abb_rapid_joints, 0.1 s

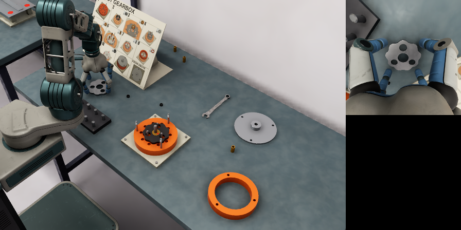R joints 32 -63 11 130 0 39 32, 454 64 890, 0 0 -100, 100 -1 0, 106, tips 0 -63 158, 63 0 157, 0 63 158, -62 0 158. Torso joints 591. Base. Camera -260 -983 1966, 52 45 -72, 66 -75 0
MoveAbsJ [31.9,-62.6,11.4,129.7,-0.2,38.8,31.5], vmax, fine, tool0;
g_MoveTo 106.1;
Set_thumb [0.0,-62.6,157.7];
Set_index [62.8,0.0,157.5];
Set_middle [0.0,62.6,157.8];
Set_ring [-62.5,0.0,157.7];
Set_torso [590.9];
Set_base [0.0,0.0,0.0];

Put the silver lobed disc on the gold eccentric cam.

MoveAbsJ [31.8,-62.5,13.7,130.6,-0.2,35.5,31.5], vmax, fine, tool0;
g_MoveTo 106.7;
Set_thumb [0.0,-62.8,157.7];
Set_index [63.2,0.0,157.5];
Set_middle [0.0,63.3,157.7];
Set_ring [-63.3,0.0,157.7];
